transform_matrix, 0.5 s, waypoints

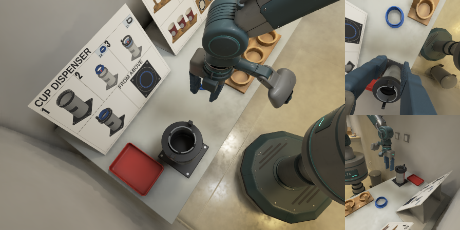R 436 316 222, 0 0 -100, -93 -37 0, 38. Base. Camera 278 534 755, 32 -17 -93, -63 -77 -7
matrix: 0.366 -0.930 0.004 0.436 -0.930 -0.366 0.004 0.316 -0.003 -0.005 -1.000 0.222; gripper: 0.038
base: 0.000 0.000 0.000

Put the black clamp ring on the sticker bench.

matrix: 0.383 -0.924 0.002 0.412 -0.924 -0.383 0.004 0.393 -0.003 -0.003 -1.000 0.224
